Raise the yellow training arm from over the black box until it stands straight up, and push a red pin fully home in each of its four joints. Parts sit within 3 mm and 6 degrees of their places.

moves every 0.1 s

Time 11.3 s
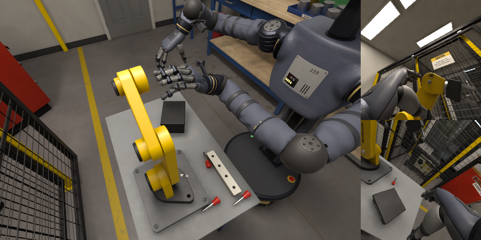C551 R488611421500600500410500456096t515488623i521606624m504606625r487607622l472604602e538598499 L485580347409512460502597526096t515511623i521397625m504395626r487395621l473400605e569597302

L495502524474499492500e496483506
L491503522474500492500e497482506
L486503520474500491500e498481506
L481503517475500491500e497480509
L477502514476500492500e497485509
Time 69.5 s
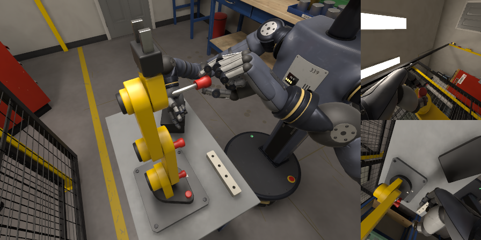C551 R494629354535517408490598514025t515519624i515575625m506544574r490540566l478539559e526638445 L511556320408535521522587455009t515471624i515438625m506455563r489457556l478458551e617598259

hold
hold
hold
L499501499500501500500
L498502499499502501500
L497501496499503501500
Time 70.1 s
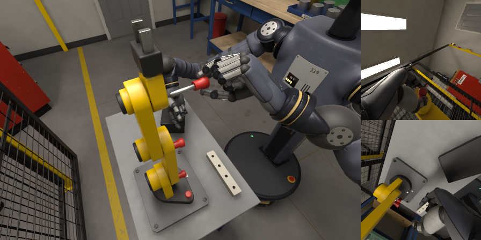C551 R494629354535517408490598514025t515519624i515575625m506544574r490540566l478539559e526639445 L510556320409534522521587454009t515471624i515438625m506455563r489457556l478458551e618597259

L497500494500502501500
L498499494
Re499500500 L498500498e503491499
L497499498t500485496e501491500
Re499499500 L497499498e500495500
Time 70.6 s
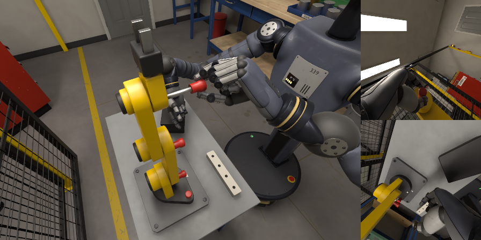C551 R494629354535517408490598514025t515519624i515575625m506544574r490540566l478539559e526638445 L509556317409533524520587454009t515471624i515438625m506455563r489457556l478458551e620591258

L496500497e498498501
L496500497e497499501
Le497500501
hold
L500500500
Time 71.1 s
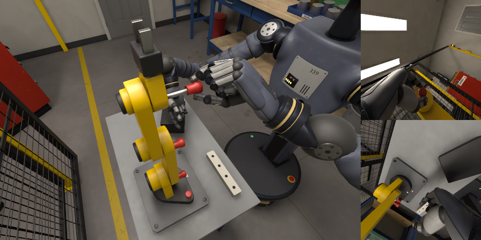C551 R494629354535517408490598514025t515519624i515575625m506544574r490540566l478539559e526639445 L507556317409533524520587454009t515471624i515438625m506455563r489457556l478458551e620591258

hold
hold
L497500498
Re500499500 L492500496e495499501
L488500494e488507503
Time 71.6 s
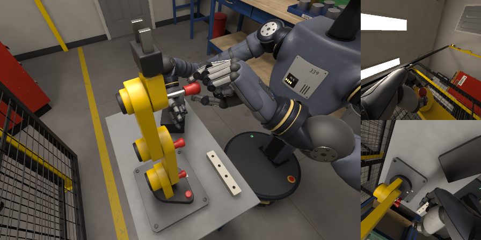C551 R494629354535517408490598514025t515519624i515575625m506544574r490540566l478539559e526639445 L505556316409533524520587454009t515471624i515438625m506455563r489457556l478458551e618590258

L485500493e484513505
L485500493e483512506
L486499492e485512506
L490499493e488508505
L494499495
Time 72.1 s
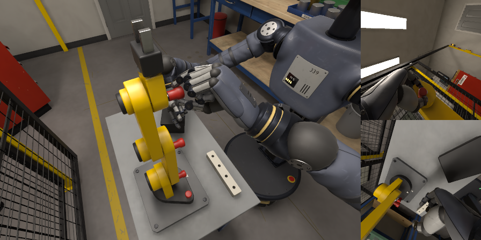C551 R494629354535517408490598514025t515519624i515575625m506544574r490540566l478539559e526638445 L498556313409533524520587454009t515471624i515438625m506455563r489457556l478458551e610597261

L497499496
L498500497
hold
hold
L499501499500500500500
hold
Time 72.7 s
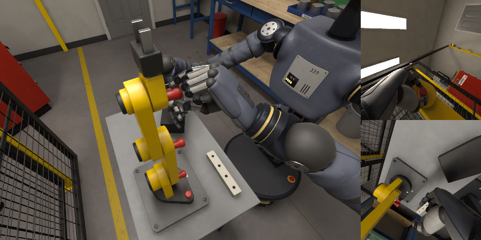C551 R494629354535517408490598514025t515519624i515575625m506544574r490540566l478539559e526638445 L497556312409533524519587454009t516471624i515438625m506455563r489457556l478458551e609598262

Lt498484495
hold
Lt499491498i502509498
Lt500498500i500502500
Lt501501500i500499500
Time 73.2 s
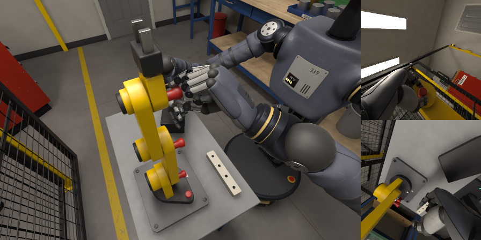C551 R494629354535517408490598514025t515519624i515575625m506544574r490540566l478539559e526638445 L497556312409533524519587454010t516471624i516437626m506455563r489457556l478458551e609598262

L499500499t500503500i499498500
Lt500504500i500497500
Lt499506500i500493500m500500502r500501501l500501501
Lt499508500i500491500r501503503
Lt499506500i500492500m500501507r500502506l501502505
